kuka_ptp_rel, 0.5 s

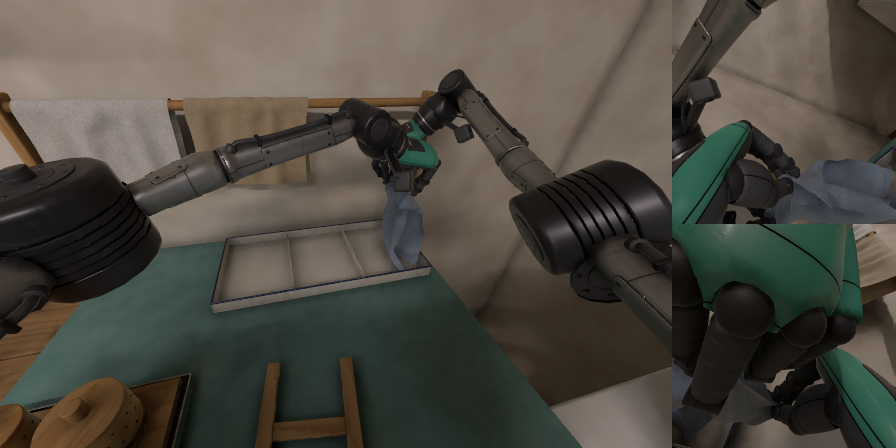R joints 98 15 -36 25 76 -90 -89, 700 -192 197, 33 0 -95, 1 100 0, 0, tips 14 37 125, 24 47 125, 6 48 125, -10 43 56, -22 41 51. L joints 104 0 -84 63 85 -42 -22, 602 -219 209, 48 -16 -86, -13 96 -25, 0, tips 13 -40 125, 25 -49 125, 6 -53 126, -10 -43 56, -22 -42 51. Torso joints 241. Base. Head -6 26. Camera 150 -9 423, 83 -9 -55, -10 -100 1

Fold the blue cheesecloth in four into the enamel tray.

R: PTP_REL {A1 -0.68, A2 1.07, A3 0.16, A4 2.80, A5 -0.06, A6 -0.48, A7 2.04}
L: PTP_REL {A1 -0.63, A2 0.60, A3 1.10, A4 0.22, A5 0.00, A6 1.77, A7 0.07}
L: GRIP(0.5)
